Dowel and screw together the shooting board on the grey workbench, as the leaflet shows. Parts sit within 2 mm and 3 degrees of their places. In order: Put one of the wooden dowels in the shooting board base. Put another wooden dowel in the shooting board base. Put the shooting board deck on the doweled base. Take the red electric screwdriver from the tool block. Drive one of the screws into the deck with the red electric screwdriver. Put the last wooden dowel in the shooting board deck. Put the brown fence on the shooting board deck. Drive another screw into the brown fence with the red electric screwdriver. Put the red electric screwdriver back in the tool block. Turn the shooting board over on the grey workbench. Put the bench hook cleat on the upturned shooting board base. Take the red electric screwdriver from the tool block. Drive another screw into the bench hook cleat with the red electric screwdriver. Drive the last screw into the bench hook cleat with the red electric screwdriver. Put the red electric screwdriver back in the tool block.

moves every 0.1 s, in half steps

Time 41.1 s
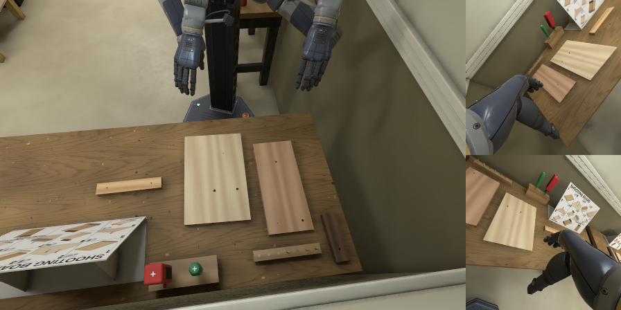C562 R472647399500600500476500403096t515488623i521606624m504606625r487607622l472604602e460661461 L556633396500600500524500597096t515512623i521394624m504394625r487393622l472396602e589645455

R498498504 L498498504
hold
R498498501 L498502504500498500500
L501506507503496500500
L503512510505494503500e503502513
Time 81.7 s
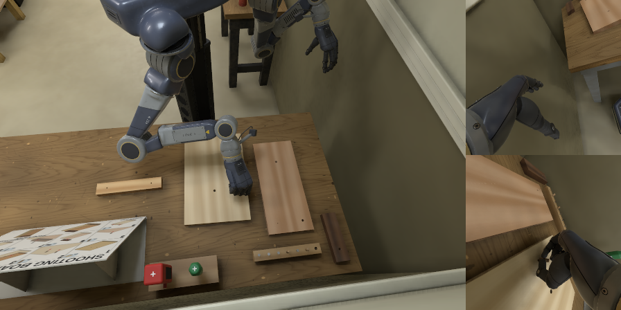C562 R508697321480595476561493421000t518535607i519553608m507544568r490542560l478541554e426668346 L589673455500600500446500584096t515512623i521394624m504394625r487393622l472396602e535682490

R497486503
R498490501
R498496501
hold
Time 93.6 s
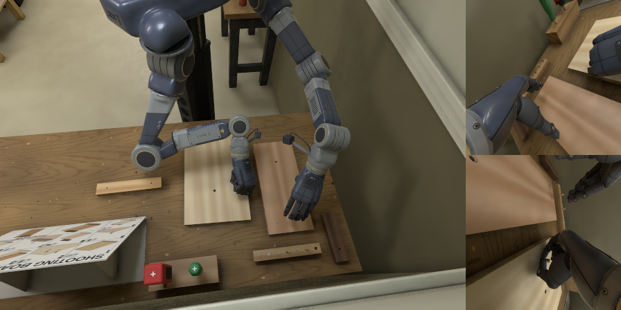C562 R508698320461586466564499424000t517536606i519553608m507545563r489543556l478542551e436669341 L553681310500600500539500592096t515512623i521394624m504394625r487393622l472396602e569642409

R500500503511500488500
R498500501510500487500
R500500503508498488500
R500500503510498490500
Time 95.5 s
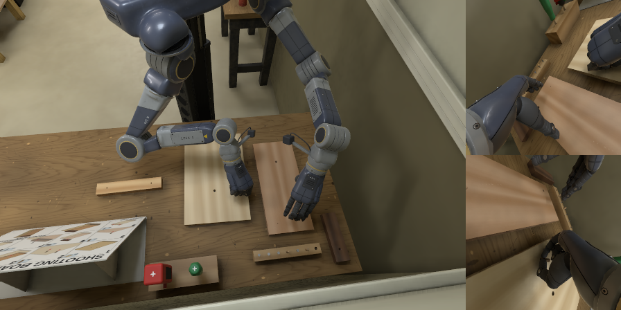C562 R509698321481597483565500424000t517536606i519553608m507545563r489543556l478542551e425668347 L553682310500600500539500592096t515512623i521394624m504394625r487393622l472396602e570642409

R500486503t500497500i500503500
R500478500t500495501i500505500
R503470495t500493501i499510500m500499505r500498503l501498503
R509478485t500496500m500499507r500499503l500499503e517496483
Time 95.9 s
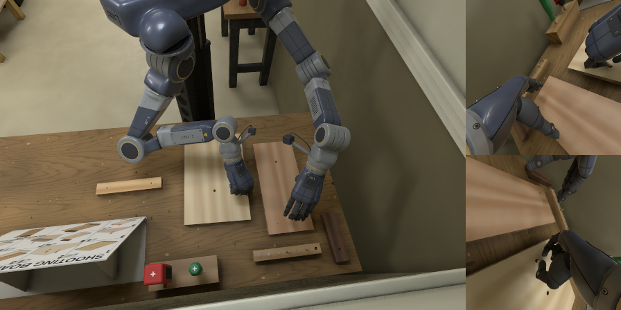C562 R509695321481597483565500424004t517532606i519557608m507545564r489543556l478542551e427668346 L553681310500600500539500592096t515512623i521394624m504394625r487393622l472396602e570642409

R512492480i499506500m500499507r500498507l501498505
R507498486i499502500m500500506l500499503
Rr500500504l500500502
R500498503r500500502l500500502
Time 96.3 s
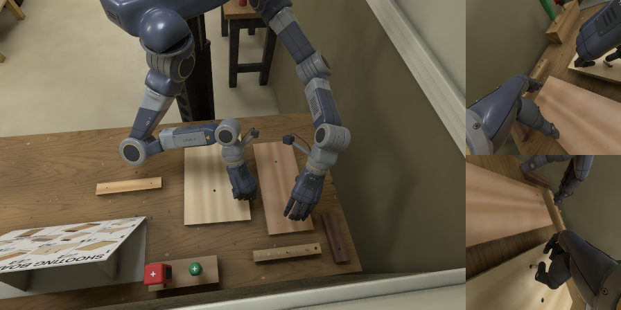C562 R511693317481597483565500424010t517529606i518565608m507544573r490541564l478540557e429668344 L553682310500600500539500592096t515512623i521394624m504394625r487393622l472396602e569642409

Rr500500502
hold
Rl501500501
Rr500499501l501500501
R501500504
Rl500500501
hold
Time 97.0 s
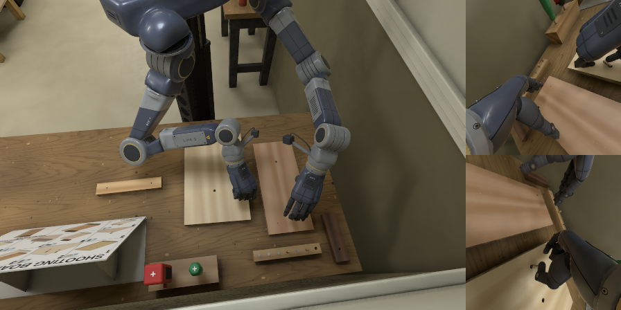C562 R511693317481597483565500424010t517529606i518565608m507544574r490540566l479539559e429668344 L553681310500600500539500592096t515512623i521394624m504394625r487393622l472396602e569642409

hold
R500500503495496504500
R498502504489492509500
R498502507485488513500
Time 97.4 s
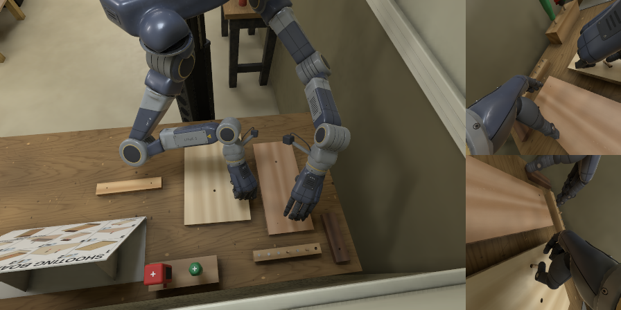C562 R511694317477595477568499427010t517529606i518565608m507544574r490540566l479539559e429667343 L553681310500600500539500592096t515512623i521394624m504394625r487393622l472396602e569642409

R496502508480484517500
R494502508477482519500
R495504509475482520500
R495504509475480520500
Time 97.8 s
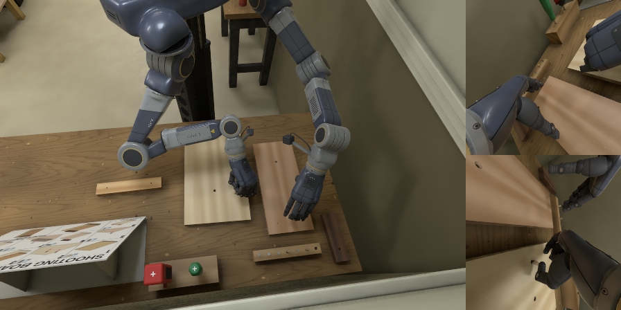C562 R509694318469585457578497437010t517529606i518565608m507544574r490540566l479539559e429663338 L553681310500600500539500592096t515512623i521394624m504394625r487393622l472396602e569642409

R495504509475480520500
R494504508477482519500
R496504508477482519500
R497504505480484517500
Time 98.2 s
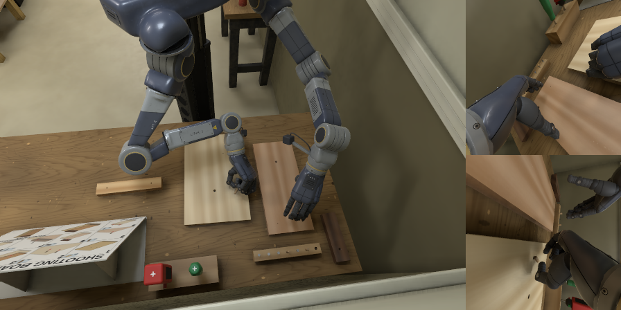C562 R508695318465571438586499449010t517529606i518565608m507544574r490540566l479539559e431659333 L553681310500600500539500592096t515512623i521394624m504394625r487393622l472396602e569642409

R497504505486488511500
R498508504492494506500
R498510504497498503500
R498506504
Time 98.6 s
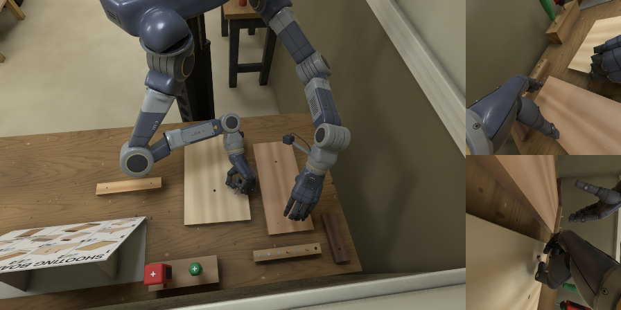C562 R508696318465566433588500453010t517529606i518565608m507544574r490540566l479539559e432658331 L553681310500600500539500592096t515512623i521394624m504394625r487393622l472396602e569642409

hold
hold
R498504501
R498508501
R498506501
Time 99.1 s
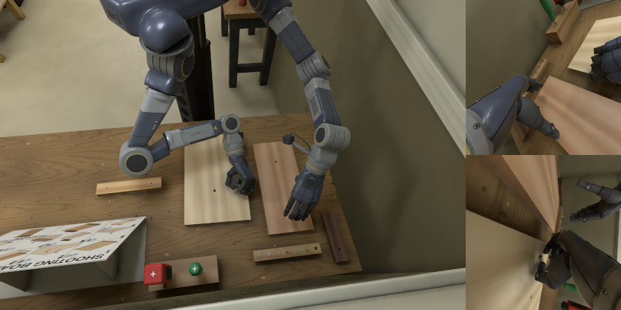C562 R508697318465566433588500453010t517529606i518565608m507544574r490540566l479539559e432658331 L553681310500600500539500592096t515512623i521394624m504394625r487393622l472396602e569642409

R500504503
R500504503
Rt501500500
hold
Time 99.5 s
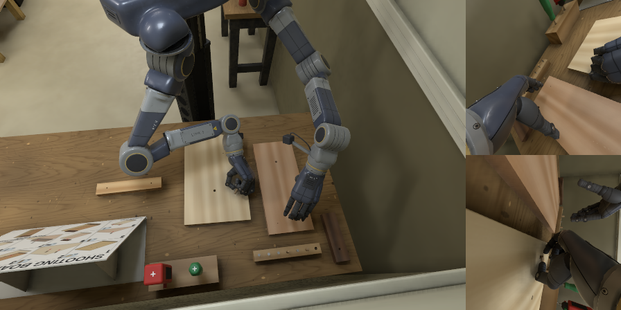C562 R508698318465566433588499453010t517529606i518565608m507544574r490540566l479539559e432658331 L553681310500600500539500592096t515512623i521394624m504394625r487393622l472396602e569642409

hold
hold
R500502503t501505500i501495500
hold
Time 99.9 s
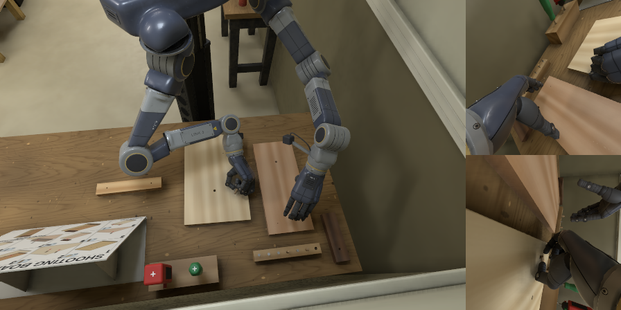C562 R508698318465566433588499453009t517530606i518564608m507544574r490540566l479539559e432658331 L553681310500600500539500592096t515512623i521394624m504394625r487393622l472396602e569642409

hold
Ri500495500
Ri500495500
Rt500501500
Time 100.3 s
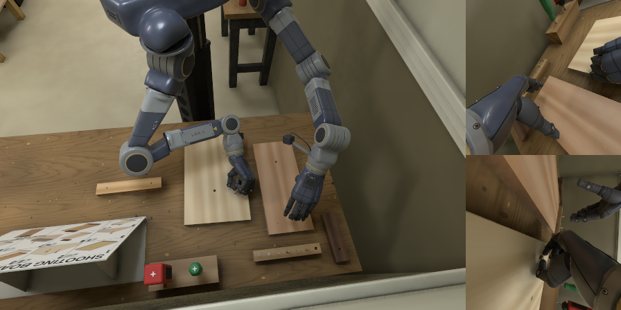C562 R508698318465566433588499453002t517534606i518560608m507544574r490540566l479539559e432658331 L553681310500600500539500592096t515512623i521394624m504394625r487393622l472396602e569642409

Rt500502500i501495500
Rt500503500i501495500
Ri501495500
Rt500503501i501495500
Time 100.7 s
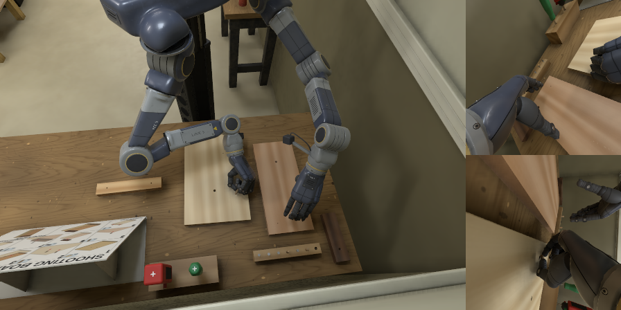C562 R508698318465566433588499453000t517537606i519556608m507544574r490540566l479539559e432658331 L553681310500600500539500592096t515512623i521394624m504394625r487393622l472396602e569642409

Ri500495499
Rt500499499i500498499
Rt501501498i501497498m500500499r500501498l500500499
R497500503t501502497i501496497m500500497r500500497l501500497
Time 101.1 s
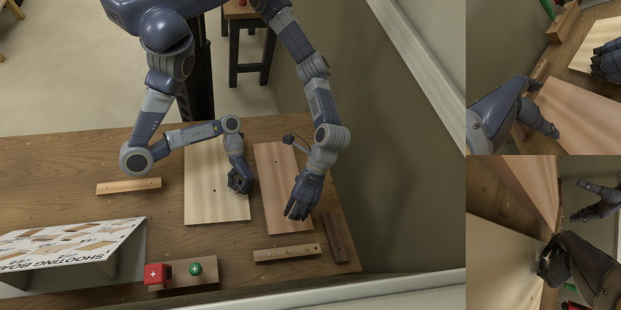C562 R508698318465566433588499453000t517537606i519555608m507544574r490540566l479539559e432658331 L553681310500600500539500592096t515512623i521394624m504394625r487393622l472396602e569642409

R498492504
R498484504t500504498i500495498m500500497r500500497
R500478503498500501500t500503499i500497499m500500497r500500497l500500498
R501482502t500502500i500498500m500500497l500500498
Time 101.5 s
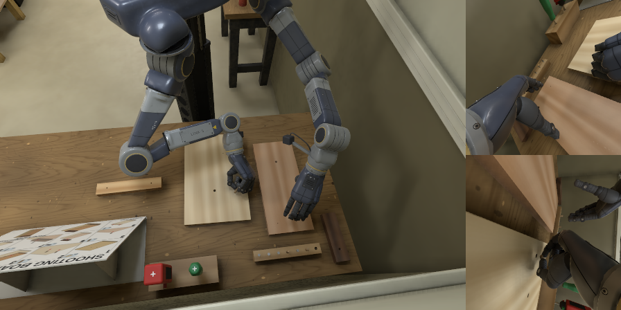C562 R507695318465566433588500453000t518536606i519555608m507544570r490540562l479540556e432658331 L553681310500600500539500592096t515512623i521394624m504394625r487393622l472396602e569642409

Rm500500497r500501498
R500498503t500502499l500501499
Rt500503499i500498499
hold
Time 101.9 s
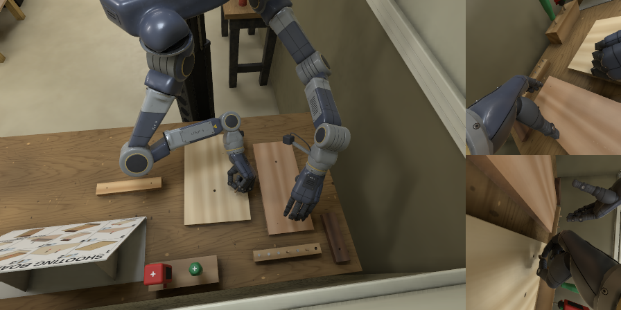C562 R508694318464565433588500453000t518537606i519554608m507544567r490541560l479540554e432658331 L553681310500600500539500592096t515512623i521394624m504394625r487393622l472396602e569642409

R500498503503500497500
R500498503509500495500
R498496501515500490500
R498494501523500487500
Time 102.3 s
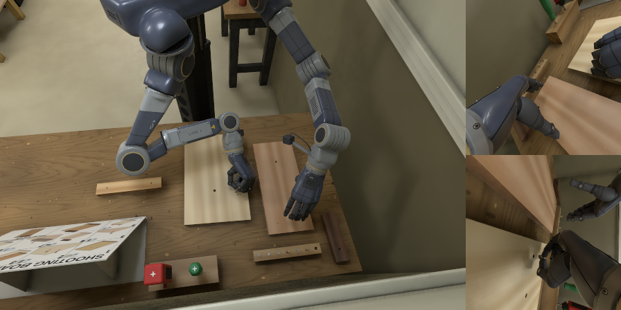C562 R508694318467571438588500453000t517537606i519554608m507544567r490541560l479540554e429657332 L553681310500600500539500592096t515512623i521394624m504394625r487393622l472396602e569642409

R498494501527502483500
R498494501529502481500m500500501
R498494501532502482500
R498494501532502482500
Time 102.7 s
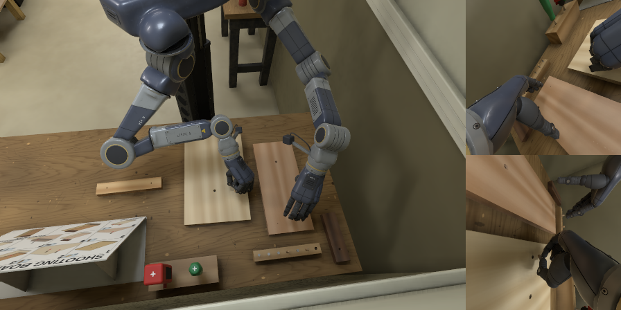C562 R508694319475585453588499452000t517538606i519554608m507544567r490541560l479540554e421654335 L553681310500600500539500592096t515512623i521394624m504394625r487393622l472396602e569642409

R500494503529500481500e462480516
R500494503529500481500i500498499
R498494501532502482500i500497499
R500500503491500505500t500501499m500500499
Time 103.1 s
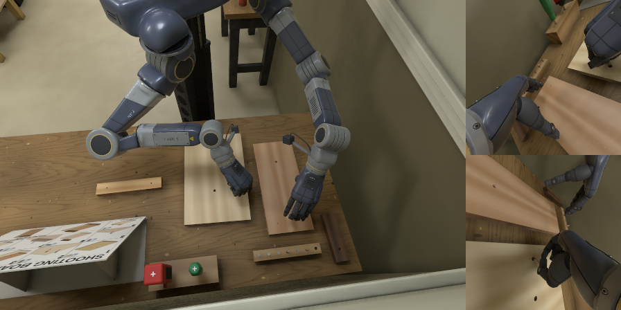C562 R508693320489597478587499451000t518539605i519552607m507544568r490541560l479540554e413650339 L553681310500600500539500592096t515512623i521394624m504394625r487393622l472396602e569642409

Rr500501499
Rt500502499i500498499
Rl500500499
hold
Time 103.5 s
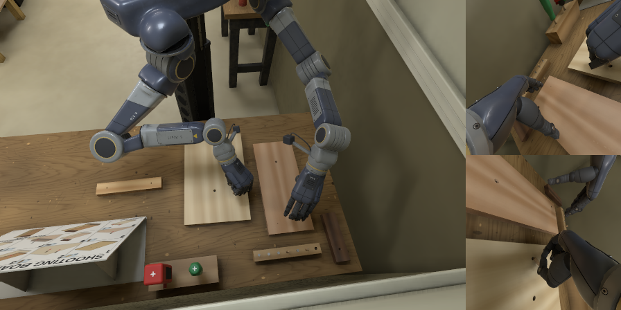C562 R508693319484594468587499451000t517539605i519551607m507544567r490542560l479541554e416651338 L553682310500600500539500592096t515512623i521394624m504394625r487393622l472396602e569642409

R500498503502500499500t500501500
R498498501509500495500t500498500i499503500m499500502r500499502l500500502
R497500500515502490500t500493502i499510500m500498504r500498503l501499504
R496502498521502485500t500490502i498513500m500498505r500499503l500499503
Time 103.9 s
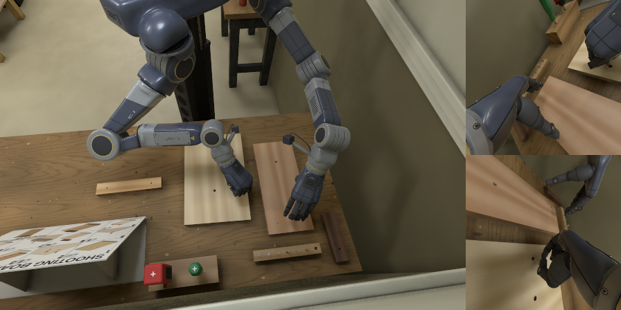C562 R508693319486595473587499451000t517538605i519553607m506544568r490541560l478540554e413651339 L553681310500600500539500592096t515512623i521394624m504394625r487393622l472396602e569642409

R496502498527502483500m500499504r500500502
R496502498529504481500t500495500i499505501r500500502l500500502
R497502500530504480500m499502503r500500502
R497502500533504480500r500500502
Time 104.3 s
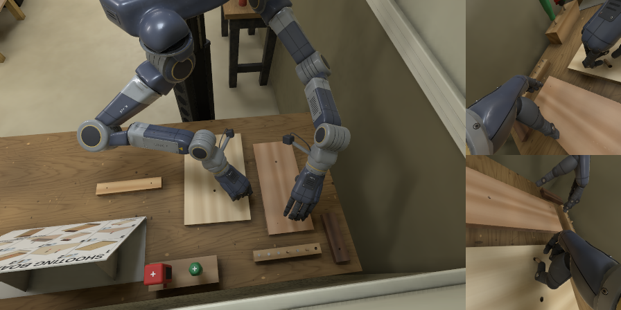C562 R508695319500600496586498448009t517529607i517565608m506542573r490540564l478539558e407647344 L553681310500600500539500592096t515512623i521394624m504394625r487393622l472396602e569642409

R496502498533504480500r500500502l500500501
R496502498532504479500
R496502498530504480500
R496504498530504480500
